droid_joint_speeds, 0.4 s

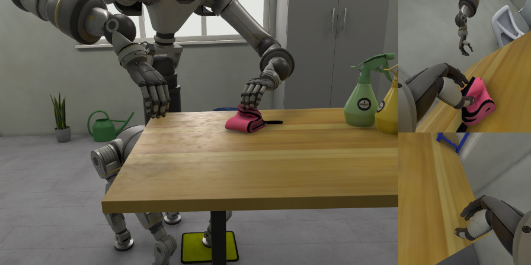R joints 40 85 -42 108 57 -39 36, 561 -424 851, 0 0 -100, 100 1 0, 26, tips 13 20 105, 18 59 105, 4 59 105, -11 59 102, -23 60 92. L joints 58 26 -66 88 105 -29 -67, 568 -95 796, 12 -56 -82, -12 81 -57, 30, tips 12 -18 104, 18 -61 105, 3 -61 105, -11 -61 102, -23 -63 92. Torso joints 195. Camera 1168 -868 1030, -69 66 -30, 70 72 -3

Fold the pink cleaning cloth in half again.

[0.00, 0.00, 0.00, 0.00, 0.00, 0.00, 0.00, 0.67, 0.000, 0.000, 0.000, 0.000, 0.000, 0.000, 0.000, 0.000, 0.000, 0.000, 0.000, 0.000, 0.000, 0.000, 0.000, 0.16, 0.29, -0.09, 0.36, -0.01, 0.05, 0.29, 0.60, 0.000, 0.000, 0.000, 0.000, 0.000, 0.000, 0.000, 0.000, 0.000, 0.000, 0.000, 0.000, 0.000, 0.000, 0.000, 0.000]
